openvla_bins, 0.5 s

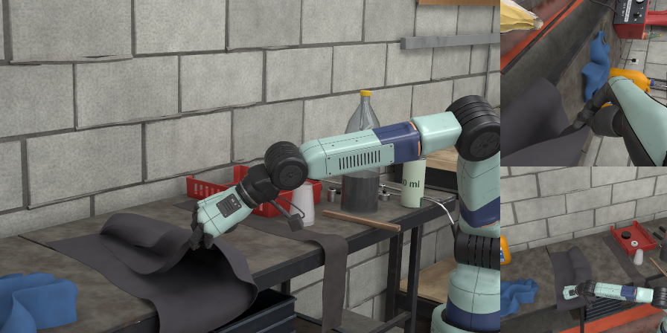R -94 156 1530, -42 56 71, -72 26 -64, 0, tips -2 53 119, 20 36 120, 8 55 128, -10 43 56, -22 42 51. Camera 1524, 2 -98 -22

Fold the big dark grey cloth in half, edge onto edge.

112 172 132 134 129 123 0 128 128 128 128 128 128 128 128 128 128 128 128 128 128 128
